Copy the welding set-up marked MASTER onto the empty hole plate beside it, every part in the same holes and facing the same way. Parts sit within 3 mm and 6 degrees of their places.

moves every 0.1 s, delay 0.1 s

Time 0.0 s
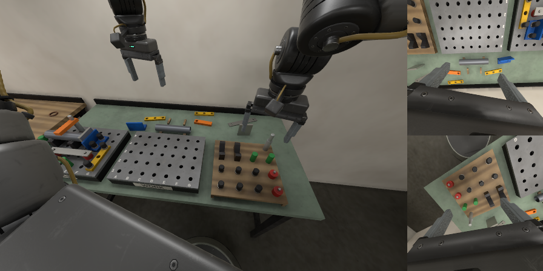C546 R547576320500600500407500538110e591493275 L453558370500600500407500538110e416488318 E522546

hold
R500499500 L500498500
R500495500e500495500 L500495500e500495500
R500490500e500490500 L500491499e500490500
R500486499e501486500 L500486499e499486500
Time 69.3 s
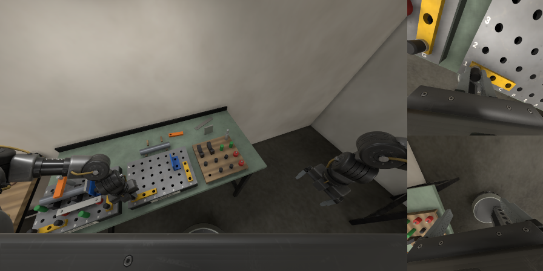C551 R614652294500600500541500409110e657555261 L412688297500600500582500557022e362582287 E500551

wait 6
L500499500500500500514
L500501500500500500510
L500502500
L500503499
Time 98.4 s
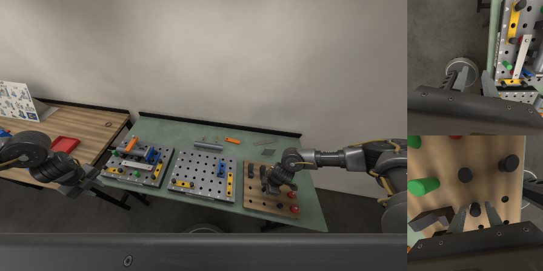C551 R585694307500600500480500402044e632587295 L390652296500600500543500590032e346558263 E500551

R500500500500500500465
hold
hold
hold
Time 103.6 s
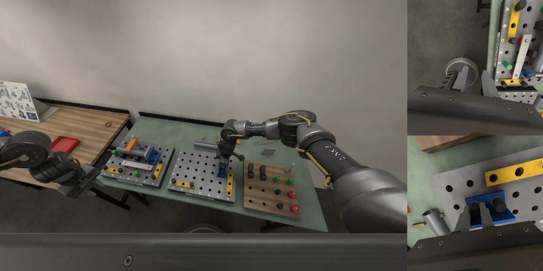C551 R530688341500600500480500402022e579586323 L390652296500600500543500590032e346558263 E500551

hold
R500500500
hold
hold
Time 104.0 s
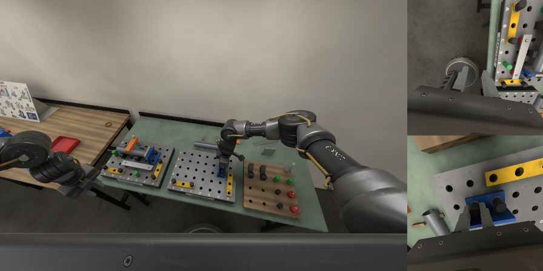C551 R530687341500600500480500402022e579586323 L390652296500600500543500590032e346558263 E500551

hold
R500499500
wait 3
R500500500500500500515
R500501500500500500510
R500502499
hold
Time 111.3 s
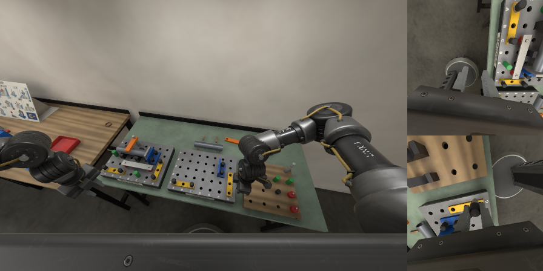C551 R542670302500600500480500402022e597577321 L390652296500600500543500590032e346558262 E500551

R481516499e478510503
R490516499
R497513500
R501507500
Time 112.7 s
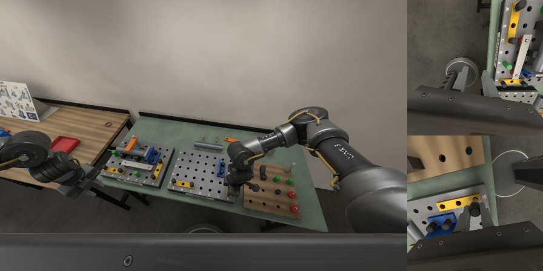C551 R535679302500600500481500402022e586583323 L390652296500600500543500590032e346558263 E500551

R500505500
R500505500
R500505500
R500505500
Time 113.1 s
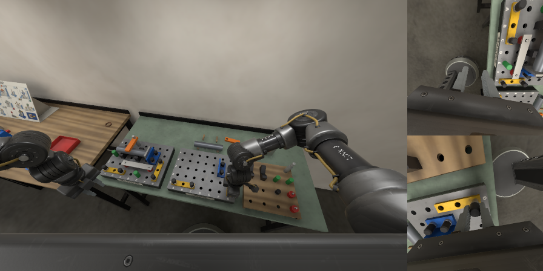C551 R535682302500600500481500402022e586585322 L390652296500600500543500590032e346558263 E500551

R500505500
R500505500
R500505500
R501505500
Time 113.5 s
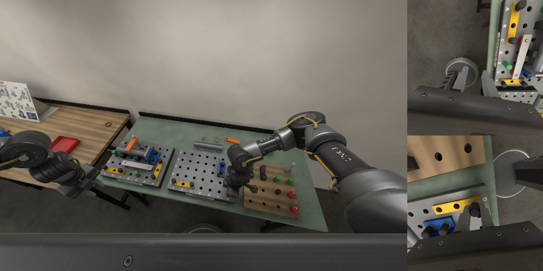C551 R535684302500600500481500402022e587587321 L390652296500600500543500590032e346558263 E500551

R501505500
R501505500
R501505500
R501505500
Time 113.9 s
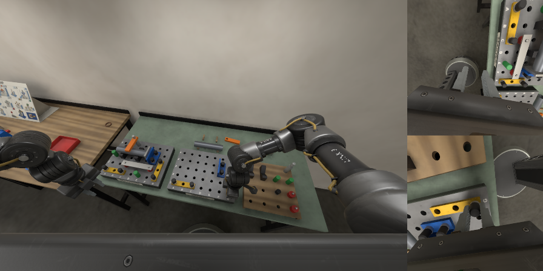C551 R535686302499600500481500402022e587588321 L390652296500600500543500590032e346558263 E500551

R501504500
hold
hold
R500500500
hold
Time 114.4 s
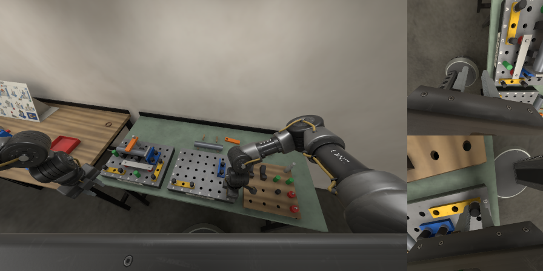C551 R535687302500600500481500402022e587589320 L390652296500600500543500590032e346558263 E500551

hold
hold
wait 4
R500500500500500500515
R501501500500500500510
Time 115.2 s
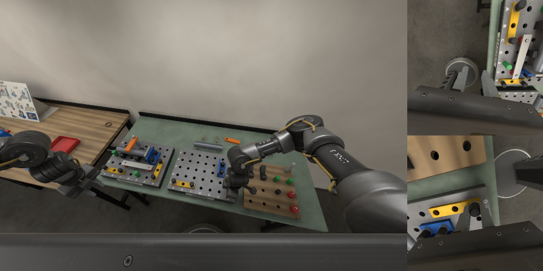C551 R535687302500600500481500402022e587589320 L390652296500600500543500590032e346558263 E500551

R501502500
R501502500
R500501500
hold
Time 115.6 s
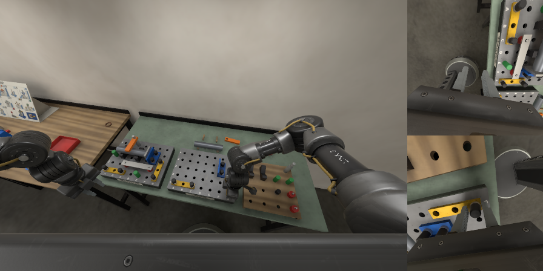C551 R535688302500600500481500402032e587590320 L390652296500600500543500590032e346558263 E500551

R500498500
R500491500
R500483500
R503474500
R509468500500500500512
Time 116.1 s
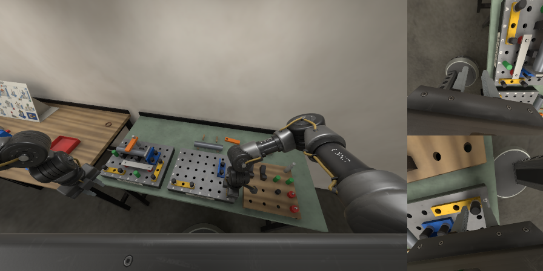C551 R535684302500600500481500402032e587587321 L390652296500600500543500590032e346558263 E500551

R525472501
R543480501
R558490502e560482482
R565497502
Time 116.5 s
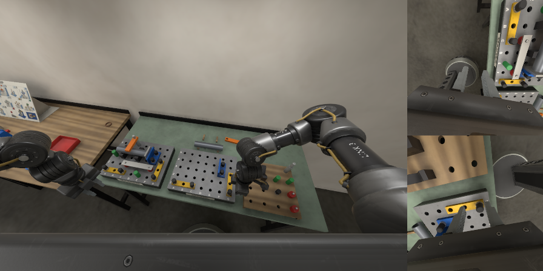C551 R546673303500600501481500402044e599578321 L390652296500600500543500590032e346558263 E500551

R567500502
R566500501
R564500501e557485454
R562502502500501500500
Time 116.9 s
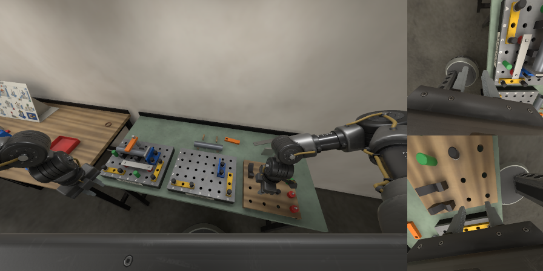C551 R573672303500600500481500402044e627572305 L390651296500600500543500590032e345558262 E500551

R552506502
R542512501
R529520501
R519525501
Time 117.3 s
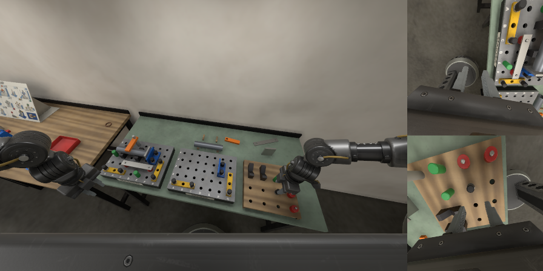C551 R596675304499600500480500402044e644569288 L390652296500600500543500590032e345558263 E500551

R509523500500500499500
R503517500
R500509500
hold
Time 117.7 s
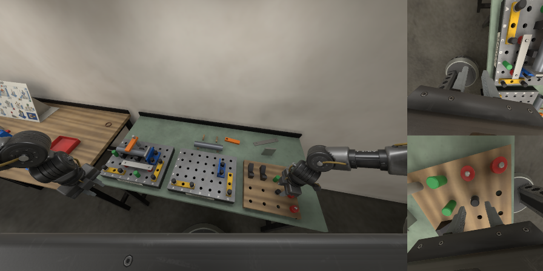C551 R602684304500600500480500402044e644574285 L390652296500600500543500590032e346558262 E500551

hold
R500500500
hold
hold
R500505500
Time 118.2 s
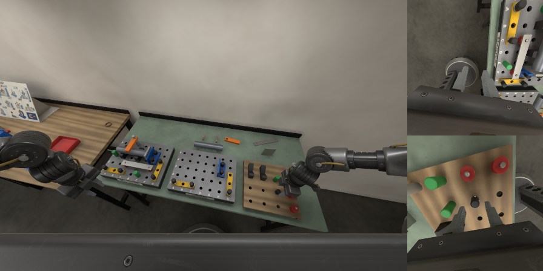C551 R602685304500600500480500402044e644574285 L390652296500600500543500590032e346558263 E500551

R500510500
R500516500
R500519500e494509505
R501517500
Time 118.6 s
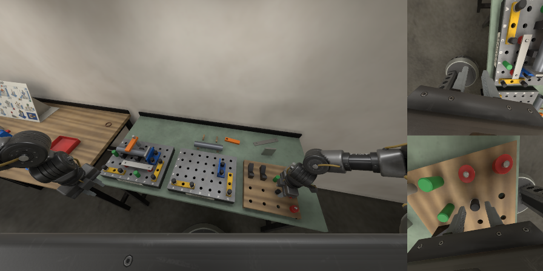C551 R602690304500600500480500402044e643577286 L390652296500600500543500590032e346558263 E500551

R501511501
R500505500
hold
hold
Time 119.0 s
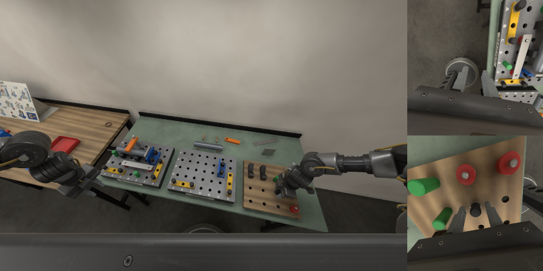C551 R602695304500600500480500402044e641579287 L390652296500600500543500590032e346558263 E500551

R500500499500500500465
hold
R500500500
hold
hold
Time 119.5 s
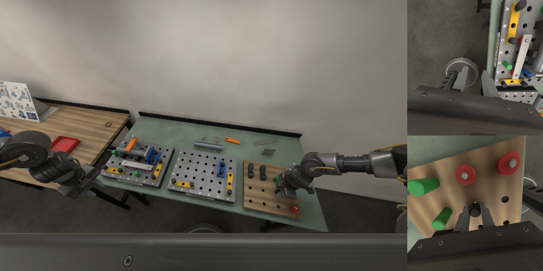C551 R602695304500600500480500402023e641579287 L390652296500600500543500590032e346558263 E500551

hold
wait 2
R500491500
R500481500
R498470501
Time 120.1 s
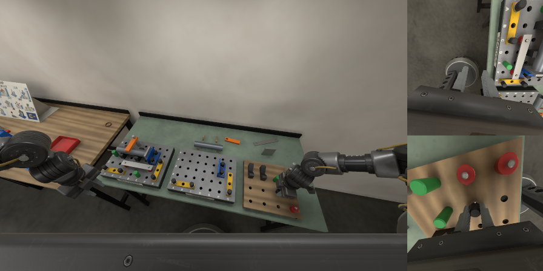C551 R602692304500600500480500402022e642579287 L390652296500600500543500590032e346558262 E500551

R494463502
R479466507
R464472513e481488530
R450480519
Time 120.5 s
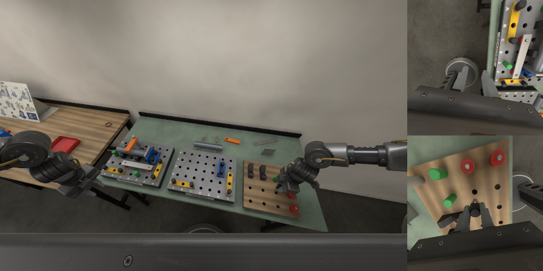C551 R596678306500600501480501402022e643572288 L390651296500600501543500590032e345558263 E500551

R441486522
R437490523
R437490522e445500544
R439491521e444499538
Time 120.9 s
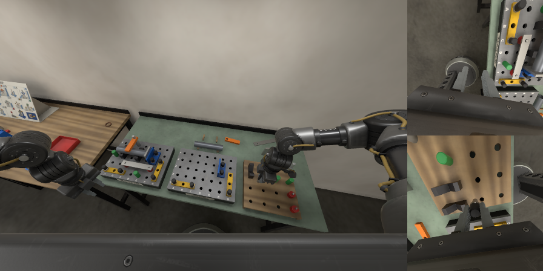C551 R571672315500600500480500402022e626571306 L390652296500600500543500590032e346558262 E500551

R442492520e446499531
R451495517e455501522
R460501514e461502516
R471509511
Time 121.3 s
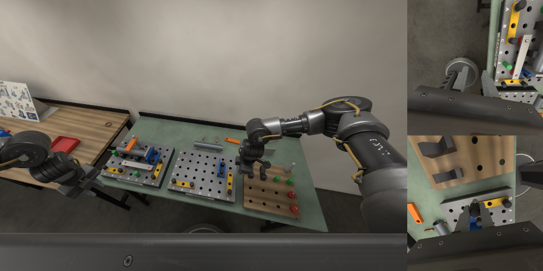C551 R548670324500600500480500402022e603571320 L390652296500600500543500590032e346558263 E500551

R479515508
R488516504
R496515501
R500508500
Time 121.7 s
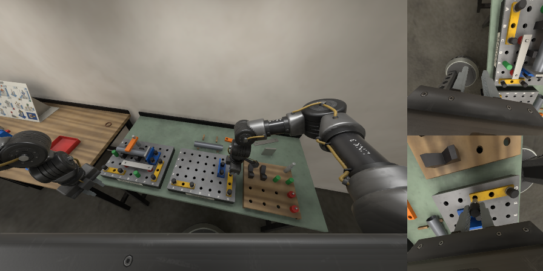C551 R540676327500600500480500402022e593575323 L390652296500600500543500590032e346558263 E500551

hold
hold
R500500500
hold
hold
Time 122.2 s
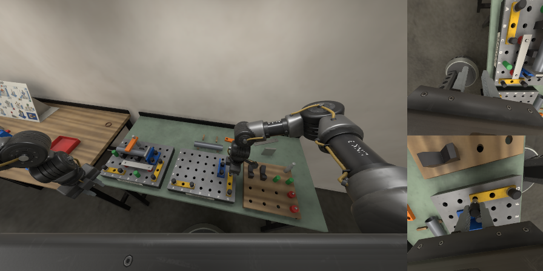C551 R540678327500600500480500402022e592577323 L390652296500600500543500590032e346558263 E500551

hold
R500500499
R500503499
R500505499
R500505500
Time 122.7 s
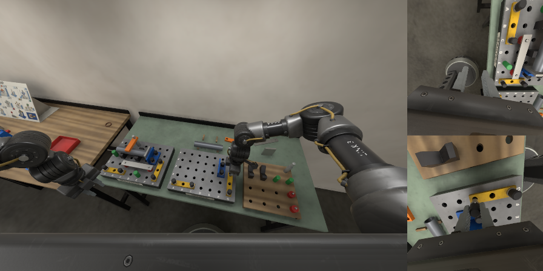C551 R540679326500600500480500402022e592578323 L390652296500600500543500590032e346558263 E500551

R500504500
R500504500
R500505500
R500505500
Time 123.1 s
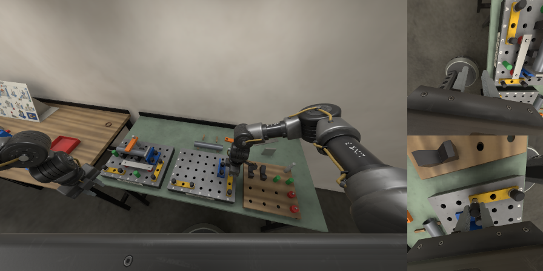C551 R540681327500600500480500402022e592579322 L390652296500600500543500590032e346558263 E500551

R500505499500500501500
R500505499
R500505500
R500505500
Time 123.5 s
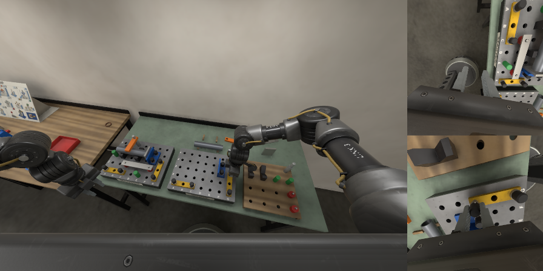C551 R540683326500600500480500402022e592581322 L390652296500600500543500590032e346558262 E500551

R500504499
R500505499
R500505500
R500505500
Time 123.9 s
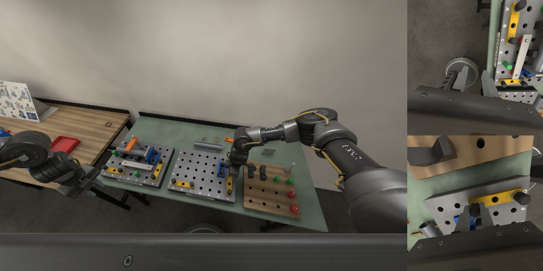C551 R540686327500600500480500402022e592583321 L390652296500600500543500590032e346558263 E500551

R500504500
R500504499
R500504500
hold
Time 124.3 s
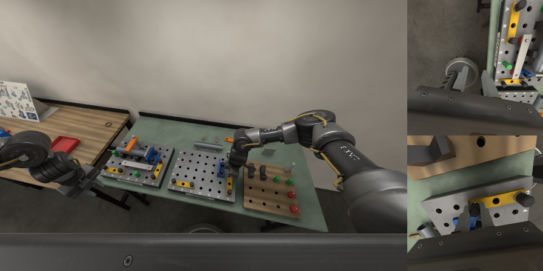C551 R540688327500600500480500402022e591584321 L390652296500600500543500590032e346558263 E500551

hold
hold
R500500501
hold
hold
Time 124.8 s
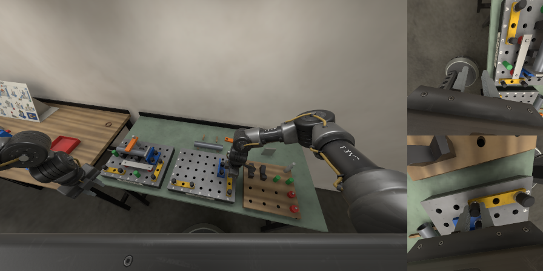C551 R540688327500600500480500402022e591584321 L390652296500600500543500590032e346558263 E500551

R500500500
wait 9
R500500500500500500514
R500501500500500500510
R500502499
hold
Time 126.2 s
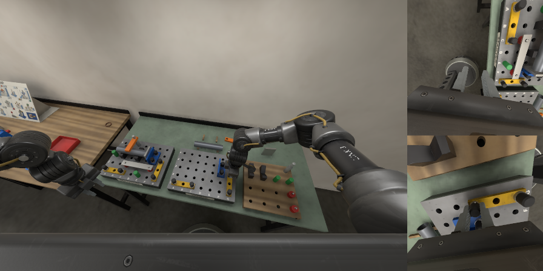C551 R540688327500600500480500402026e591584321 L390652296500600500543500590032e346558263 E500551

hold
hold
R500496500
R500489500
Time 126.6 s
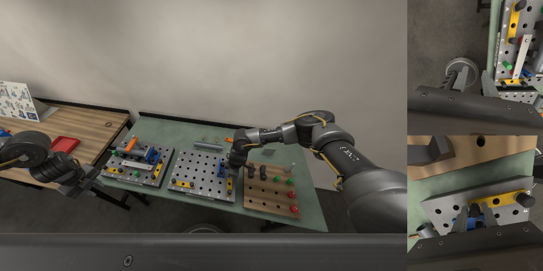C551 R540688326500600500480500402032e591585321 L390652296500600500543500590032e346558263 E500551

R501480500
R503470498
R511467493500499500522
R525471486500497500500
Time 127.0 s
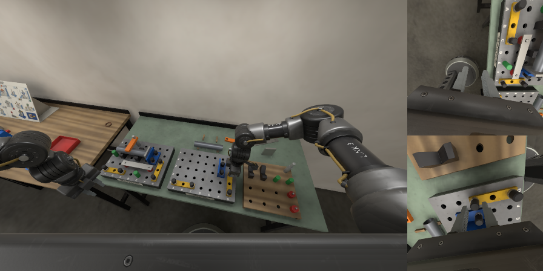C551 R541678326499600500480500402032e593580322 L390652296500600500543500590032e346558263 E500551

R539480478500492500500e540482489
R550490472499486500500e547486482
R556496469499482500500
R556499468500481500500
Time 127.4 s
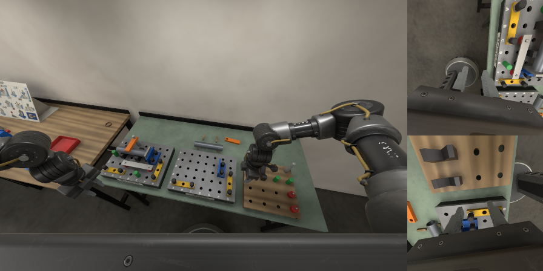C551 R559671316500600500496500400054e609572317 L390652296500600500543500590032e346558263 E500551

R555500469500480500500
R555501468500479500500
R556500468500480500500
R557500467500480499500e547490445
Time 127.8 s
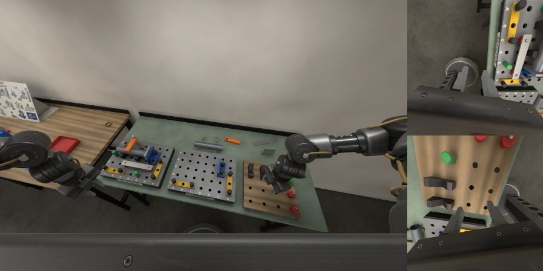C551 R583671302499600500526501403054e633570300 L390652296500600500543500590032e346558262 E500551

R554501469500481499500
R548503473500482500500
R541507477499485500500
R533511481500491500500
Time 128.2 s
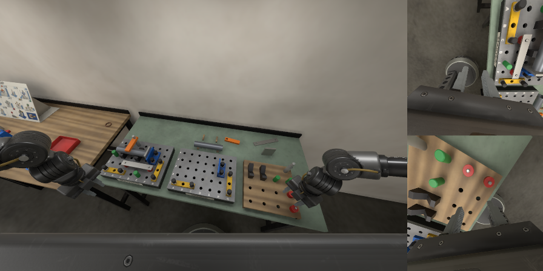C551 R604672290499600500551500414054e651566276 L390652296500600500543500590032e345558263 E500551

R525516486500496500500
R519523490
R513525493
R506521497
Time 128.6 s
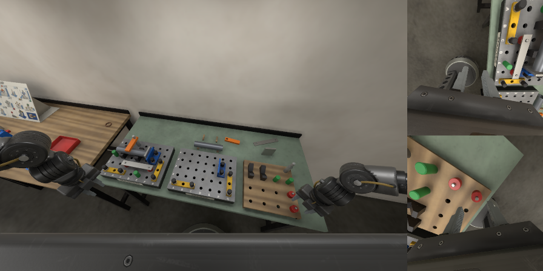C551 R615680284500600500556500417054e656567263 L390652296500600500543500590032e346558263 E500551

R501513500
R499505500
hold
hold
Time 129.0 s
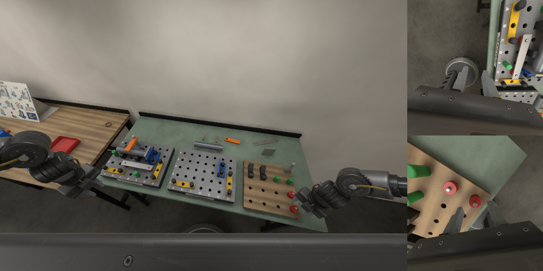C551 R615685283500600500556500417054e655570264 L390652296500600500543500590032e346558263 E500551

hold
hold
R500507500
R500514500
R500520500
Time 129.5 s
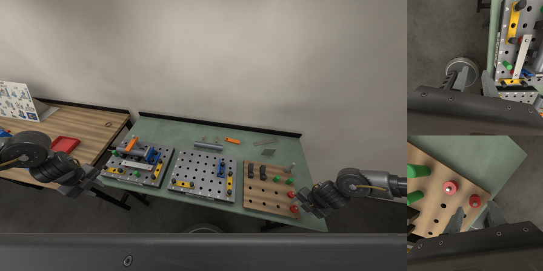C551 R615685284500600500555500417054e655570264 L390652296500600500543500590032e346558263 E500551

R500523500
R500520500
R500514500501500499500
R500507500
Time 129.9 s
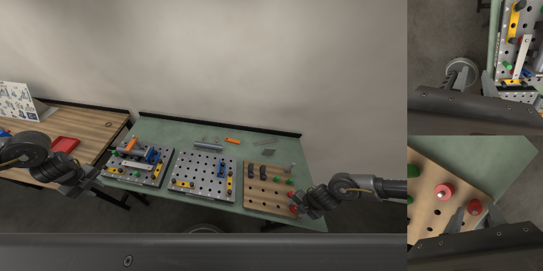C551 R615694283500600500555500417054e653576268 L390652296500600500543500590032e346558263 E500551

R500502499500500500500
hold
R500499500500500500464
hold
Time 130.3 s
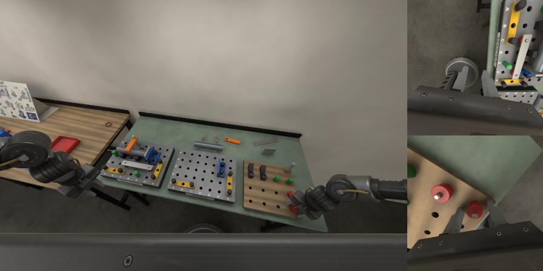C551 R615696283500600500555500417054e652577268 L390652296500600500543500590032e346558263 E500551

hold
hold
hold
hold
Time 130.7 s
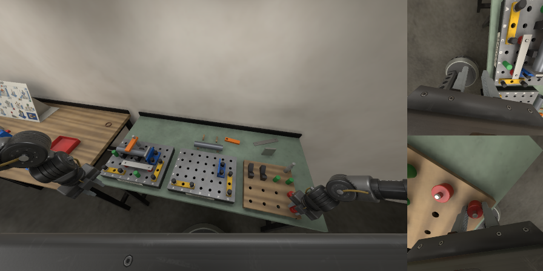C551 R615696283500600500555500417031e652577268 L390652296500600500543500590032e346558263 E500551

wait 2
R500492500
R499483500
R498468502
R495457503
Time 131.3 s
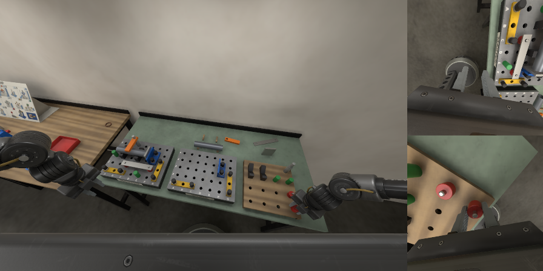C551 R615691283500600500556500417031e653575267 L390652296500600500543500590032e345558262 E500551

R486458510
R475465517
R463478526
R452489532
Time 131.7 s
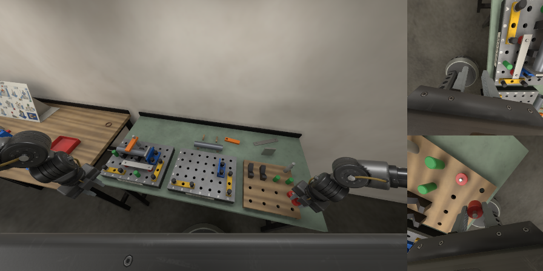C551 R608675289500600501555500417031e654568268 L390652296500600501543500590032e345558263 E500551

R445497531e462510564
R442499527e455511562
R441499522e451510557
R440499519e448509552
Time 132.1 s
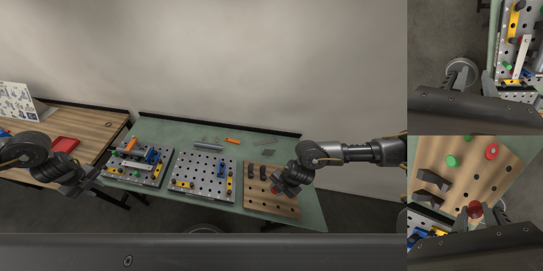C551 R584674301500600500555500417031e640572292 L390652296500600500543500590032e346558262 E500551

R440499517e444509546
R439499516e441507541
R439499515e440506535
R439499515e440505529
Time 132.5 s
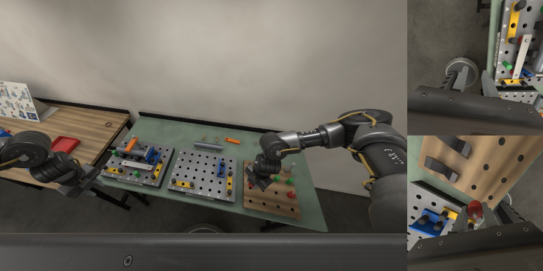C551 R559673309500600500555500417031e616576313 L390652296500600500543500590032e346558263 E500551

R439499514e440505523
R439499513e440504518
R438499512e440503514
R439499512e441502509
